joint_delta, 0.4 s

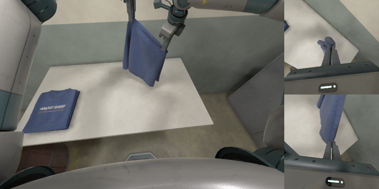R joints 109 39 -98 110 -95 81 -157, 652 -176 1229, 35 2 -94, 70 -66 25, 5. L joints 108 4 -90 58 87 -90 -78, 788 -11 1325, 35 2 -94, 71 -66 25, 5. Torso joints 846. Base. Head -5 55. Camera 130 -8 1560, 57 -5 -82, -9 -100 0

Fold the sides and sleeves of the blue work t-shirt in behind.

R500500500499501500498495 L500501500501499500499495 B500500500 E499500
